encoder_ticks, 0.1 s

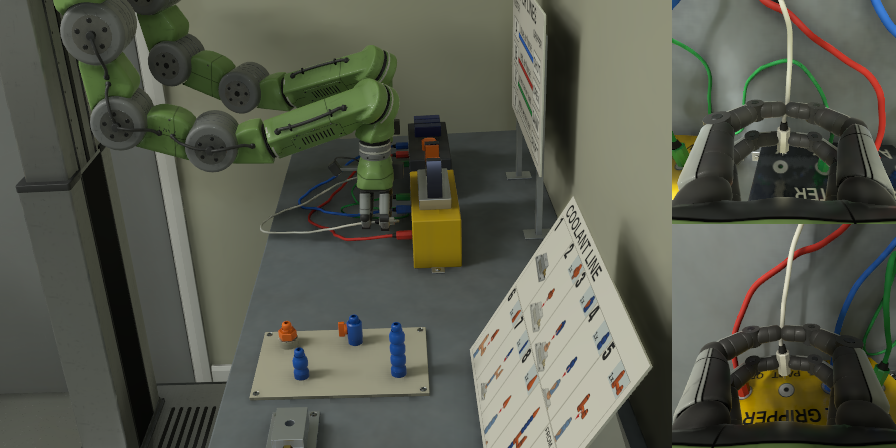R joints -3 4 54 48 128 138 44, 552 -175 898, -3 0 -100, 7 100 0, 0, tips 18 -8 131, 18 4 130, -18 11 129, -18 -12 130. L joints -16 10 47 49 53 -138 -20, 551 65 898, -3 0 -100, -3 100 0, 0, tips 18 8 131, 18 -5 130, -18 -12 129, -18 11 129. Torso joints 739. Base. Camera 611 -1716 1649, -8 90 -43, 100 5 -8
2018,2093,2662,2600,3501,3618,2550,0,18,-8,131,18,4,130,-18,11,129,-18,-12,130,1871,2165,2581,2609,2649,479,1820,0,18,8,131,18,-5,130,-18,-12,129,-18,11,129,739,0,0,2048

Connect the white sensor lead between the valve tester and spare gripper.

2020,2120,2647,2584,3505,3612,2552,0,19,7,120,18,-17,114,-18,-10,116,-18,9,115,1873,2196,2562,2591,2643,488,1806,0,18,-7,120,18,16,113,-18,9,116,-18,-9,116,739,0,0,2048
